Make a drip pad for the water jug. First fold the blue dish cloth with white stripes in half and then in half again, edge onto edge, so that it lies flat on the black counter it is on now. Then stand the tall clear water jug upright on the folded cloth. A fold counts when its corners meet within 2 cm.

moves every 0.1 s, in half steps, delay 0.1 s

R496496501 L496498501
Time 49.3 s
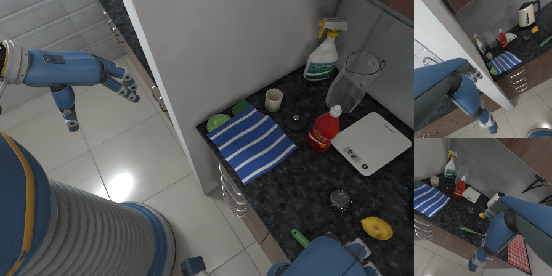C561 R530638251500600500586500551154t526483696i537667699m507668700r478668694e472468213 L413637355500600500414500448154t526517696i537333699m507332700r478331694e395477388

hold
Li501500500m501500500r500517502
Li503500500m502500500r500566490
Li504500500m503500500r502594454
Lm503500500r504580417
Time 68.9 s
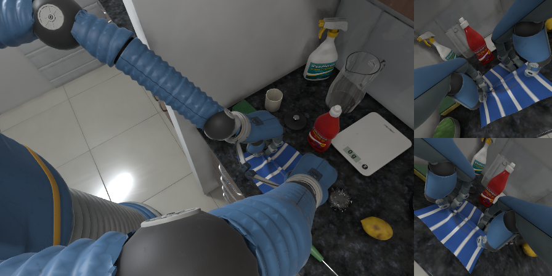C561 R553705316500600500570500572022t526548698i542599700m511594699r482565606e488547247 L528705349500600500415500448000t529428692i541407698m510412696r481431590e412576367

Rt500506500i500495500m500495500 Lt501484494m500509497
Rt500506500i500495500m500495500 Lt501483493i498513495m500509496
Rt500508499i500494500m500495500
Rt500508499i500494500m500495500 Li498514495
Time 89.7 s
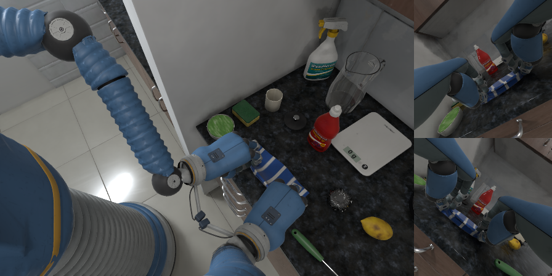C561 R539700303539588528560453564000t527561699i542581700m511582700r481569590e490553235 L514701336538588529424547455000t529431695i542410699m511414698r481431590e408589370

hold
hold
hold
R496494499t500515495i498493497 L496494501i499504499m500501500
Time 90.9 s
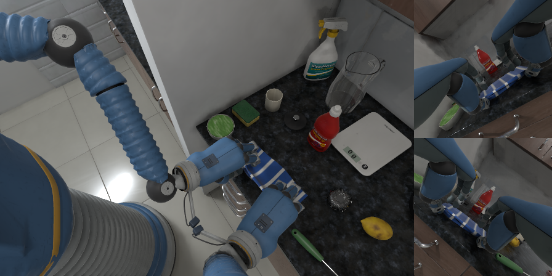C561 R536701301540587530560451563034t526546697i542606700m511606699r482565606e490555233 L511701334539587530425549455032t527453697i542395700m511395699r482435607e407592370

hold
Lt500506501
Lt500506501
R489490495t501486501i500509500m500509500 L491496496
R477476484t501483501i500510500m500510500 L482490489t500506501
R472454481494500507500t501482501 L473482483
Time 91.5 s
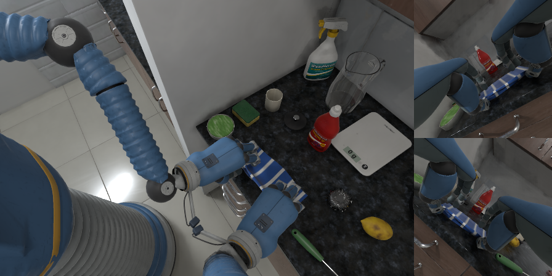C561 R536701301540587530560451563038t526543698i541607700m511608700r482565606e490554233 L511701334539587530425549455035t526456697i542395700m511394699r482435607e407591370

R477430484487500517500t500486500 L472472481500500502500t500505501
R489416501479496526500t500498500 L477458486496500507500t500501501
R500418515474490531500t500506500 L487444495490498514500t500497500
R504434526472478528500t500508500 L493436502486498521500t500495499e506446541
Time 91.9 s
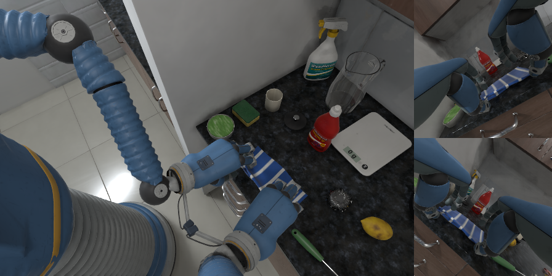C561 R533693298534590526562458566065t527525698i541616700m511616700r482565606e490542231 L508698332539587529425548455041t526461699i542395700m511394699r482435607e408589371

R506452526476468521500 L499434504483500525500t500496499
R503466528480460515500 L491436504482500524500
R499476529483456512500 L477438500483502520500
R499482527485460509500e507520438 L463448499485502517500
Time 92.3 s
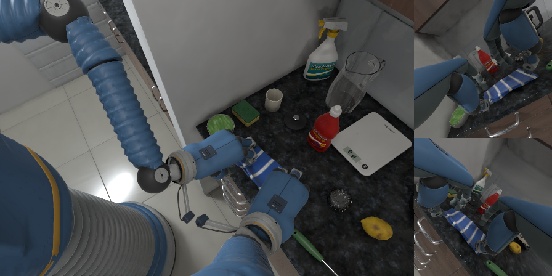C561 R532686302518597516556476579057t527533698i541616700m511616700r482565606e487526232 L506689332528593522420535452036t526457698i542395700m511394699r482435607e409579379

R499486522488468505500e510534428 L459462498489502512500
R498490518493476504500 L461476498492500508500
R496490516495480503500 L463484499494500507500
R494492515497480503500e508550442 L466486498496500507500
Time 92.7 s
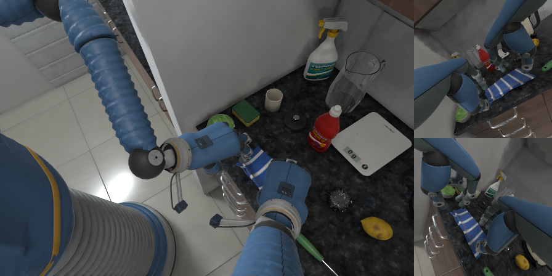C561 R532684305510599511539486591057t527533698i541616700m511616700r482565606e487526224 L501683331521597515417526450036t526457698i542395700m511394699r482435607e408572387

R499492512498482501500e507540471 L465486499496500507500
R500494515497482503500e505522514 L463486499496500507500
R500496515495482503500e501500568 L461486498494500507500
R498496516495482505500e496482614 L459484498494500507500
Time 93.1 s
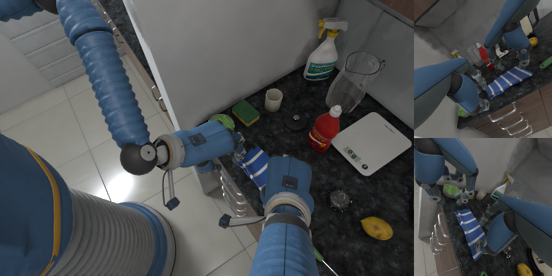C561 R533684307507599508529490595057t527533698i541616700m511616700r482565606e488531217 L495681330518598513416522450036t526457698i542395700m511394699r482435607e407570390

R496496517493478504500 L457484499494500507500
R499496522488472505500 L446482501494500509500
R498498526486464507500 L434480500493500511500e485492533
R497502530486456505500 L424478508493500511500
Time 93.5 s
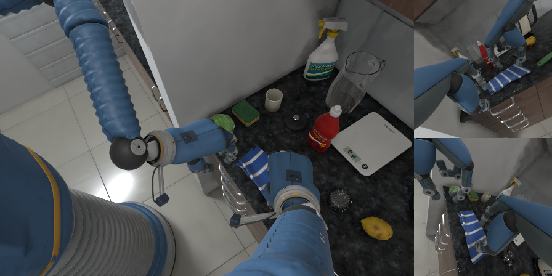C561 R533684310504600507518493598057t527533698i541616700m511616700r482565606e487527233 L489679330515598509416517449036t526457698i542395700m511394699r482435607e405568394

R494506533489452503500 L418478514493500511500
R492514533492450500500 L417480518493500511500
R492516531494450499500 L415480518495500511500
R492520531496450499500 L417480520495500511500e474486547
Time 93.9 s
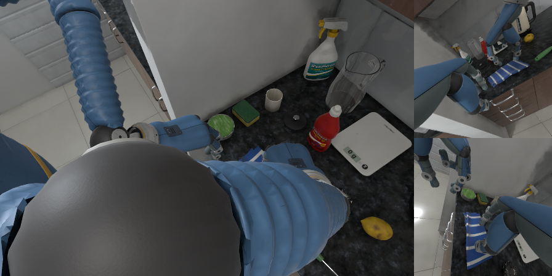C561 R533685314500600502493498600057t527533698i541616700m511616700r482565606e484530254 L477676331510599505415512449036t526457698i542395700m511394699r482435607e402566402

R492522531499450498500 L417480520495500513500e471486548
R492524531499450498500 L416482522495500513500e469488550
R492524531499450498500 L416480524495500513500e467486549
R492524531500452498500 L414480524495500511500
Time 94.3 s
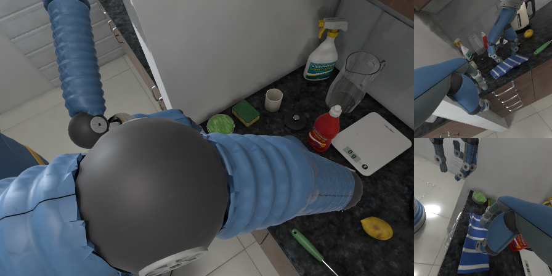C561 R532689319500600500465500594057t527533698i541616700m511616700r482565606e483541263 L464673334506600502414506449036t526457698i542395700m511394699r482435607e397563410

R493522529500454498500 L418480521497500512500
R493516521500466498500 L440486516
R493510511 L465492508
hold
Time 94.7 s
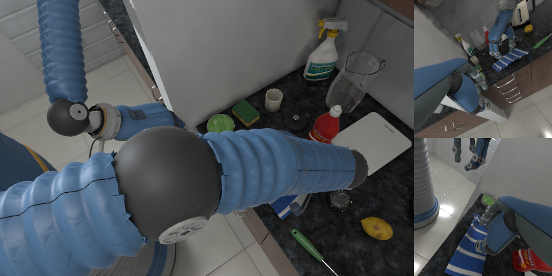C561 R531693324500600500441500581057t527533698i541616700m511616700r482565606e481555269 L451670337501600499414501449036t526457698i542395700m511394699r482435607e392560417

hold
hold
hold
hold
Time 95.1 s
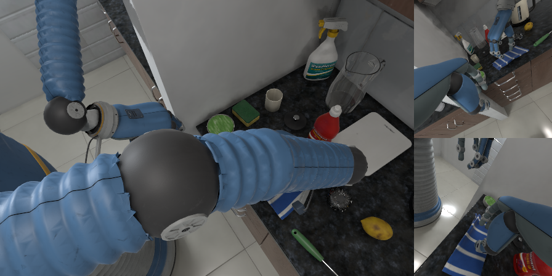C561 R531694324500600500439500579057t527533698i541616700m511616700r482565606e481557270 L450670338499600500414499449036t526457698i542395700m511394699r482435607e392560417

hold
L498500501
hold
hold
hold
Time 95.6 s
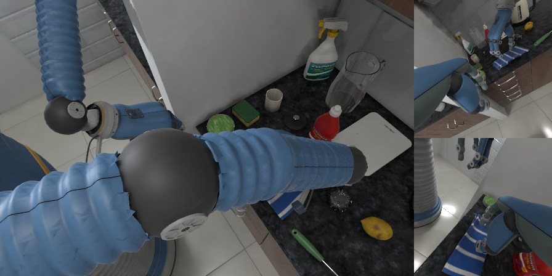C561 R531693324500600500439500579057t527533698i541616700m511616700r482565606e481556270 L450670338499600500414499449036t526457698i542395700m511394699r482435607e392560417

hold
R491494504500516500500t500509500i500492500m500492500 L484494504
R486494507500532500500t500512500i500489500m500488500e506480491 L475492510
R483492510500546500500t500512500i500489500m500488500e506458485 L464488514
R481492510500550500500t500511500i500488500m500488500 L459488514
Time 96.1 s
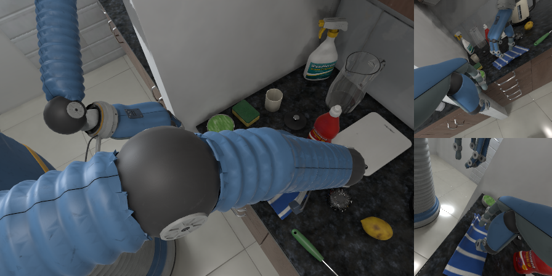C561 R531694325500600500445500583044t527540698i541609700m511609700r482565606e481554270 L449670338499600500414499449036t526457698i542395700m511394699r482435607e392559418

R481490510500552500500t499510500i500494500m500495500 L459488514
R481490510500550500500t499504500i500495500m500495500 L459490514e479502526
R479492509502550500500i500499500m500499500 L459492516e480502524
R479494509502550500500t501505498i500496499m500495499r500500499 L457492516
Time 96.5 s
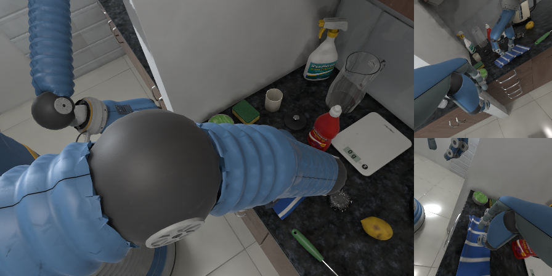C561 R529693326500600499470501595022t526552698i541599700m511599700r482565606e482543267 L443669341500600500414500449036t526457698i542395700m511394699r482435607e389558421

R479494509502550500500t500502500i500498500m500498500r500500501 L458490518
R481494510500550500500t501507498i500497499m500497499r500500498e508478467 L459488516
R481494512500550498500t501512497i499495499m499495498r500500495e513484456 L459488516
R477498511500548500500t500499500i500500501m500501500r500500501e518496445 L459490514
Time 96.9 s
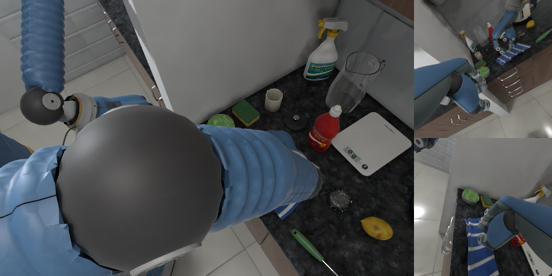C561 R526693328500600500498500600016t527554698i542596699m511596699r482565606e482535261 L437667343500600500414500449036t526457698i542395700m511394699r482435607e386558424

R477500509502538500500i500501501r500500502e518508445 L467492510
R480500505502528500500e517518451 L475494508
R484498504502518500500r500500501e515524458 L484496506
R485500502502514500500e514530460 L486496507
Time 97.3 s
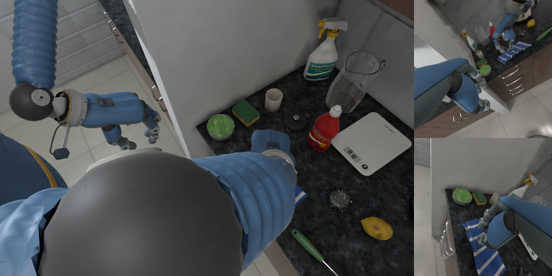C561 R523693330500600499522501598016t527554697i541596700m511596699r482565606e486534251 L431666345500600500414500449036t526457698i542395700m511394699r482435607e384557427

R481500503501512502500e507520481 L486496507
R474502506501512502500e495504528 L486494507
R478498507502514500500e480478573 L486494507
R483498508502518499500e463464621 L483494508
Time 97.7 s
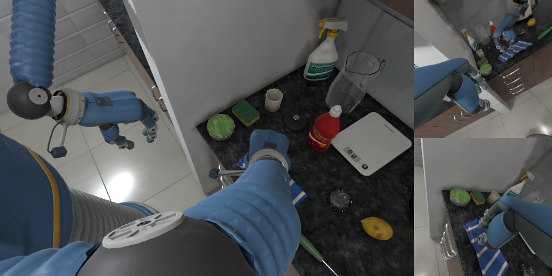C561 R522694330499600499529502596017t527554698i541596700m511596699r482564607e488537243 L430666346499600500414499449036t526457698i542395700m511394699r482435607e383557428

R485498511501524496500e451460636 L479494509
R481500512499528498500e449474629 L477494511
R476502513497534497500e443482628 L472492512
R476504515496540499500e433490636 L470490513
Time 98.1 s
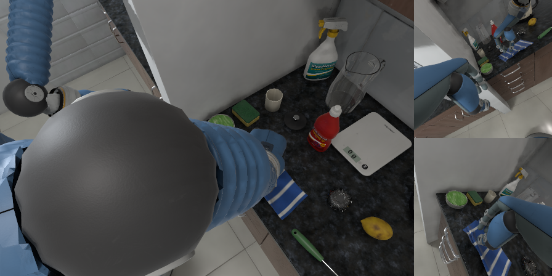C561 R520694332499600501540499591017t527554698i541596700m511596699r482564607e481529263 L427665347499600500414499449036t526457698i542395700m511394699r482435607e381556429

R469506517496546499500e421496643 L465490518
R467508518496550499500e410502644 L464490520
R466506520497552497500 L462490521
R466504520497552497500 L464488522
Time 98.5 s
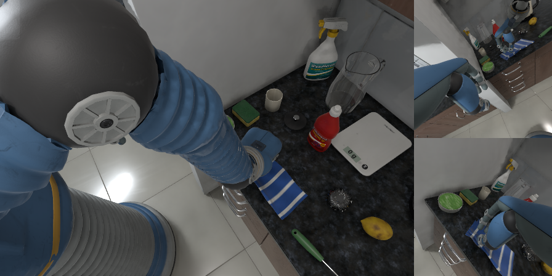C561 R516695334499600501561500579017t527554698i541596700m511596699r482564607e470526283 L422664350499600500414499449036t526457698i542395700m511394699r482435607e379556432

R471502515496542499500e422512598 L469490517
R479500509496526499500e450510560 L479492511e477498519
R489500503496512499500e476510529
hold
